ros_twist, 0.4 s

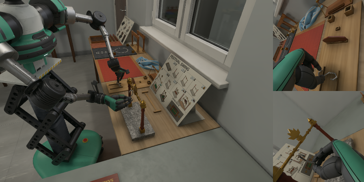R 498 21 129, 87 48 -5, 48 -87 0, 1, tips 15 37 124, 24 53 126, 7 53 125, -10 42 58, -22 41 53. L 365 335 53, -22 7 -97, -31 -95 0, 4, tips 15 -33 125, 16 -61 125, 6 -43 74, -10 -40 66, -21 -39 59. Base. Camera 643 -688 697, -12 81 -58, 99 15 1

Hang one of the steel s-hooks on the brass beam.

right_twist: {linear: {x: 0.057, y: 0.030, z: 0.024}, angular: {x: 0.00, y: 0.00, z: 0.00}}
right_gripper: {position: 0.000}
right_thumb: {thumb_x: 0.000, thumb_y: 0.000, thumb_z: 0.000}
right_index: {index_x: 0.000, index_y: 0.000, index_z: 0.000}
right_middle: {middle_x: 0.000, middle_y: 0.000, middle_z: 0.000}
right_ring: {ring_x: 0.000, ring_y: 0.000, ring_z: 0.000}
right_little: {little_x: 0.000, little_y: 0.000, little_z: 0.000}
left_twist: {linear: {x: 0.000, y: 0.000, z: 0.000}, angular: {x: 0.00, y: 0.00, z: 0.00}}
left_gripper: {position: 0.004}
left_thumb: {thumb_x: 0.000, thumb_y: 0.000, thumb_z: 0.000}
left_index: {index_x: 0.000, index_y: 0.000, index_z: 0.000}
left_middle: {middle_x: 0.000, middle_y: 0.000, middle_z: 0.000}
left_ring: {ring_x: 0.000, ring_y: 0.000, ring_z: 0.000}
left_little: {little_x: 0.000, little_y: 0.000, little_z: 0.000}
cmd_vel: {linear: {x: 0.000, y: 0.000}, angular: {z: 0.000}}
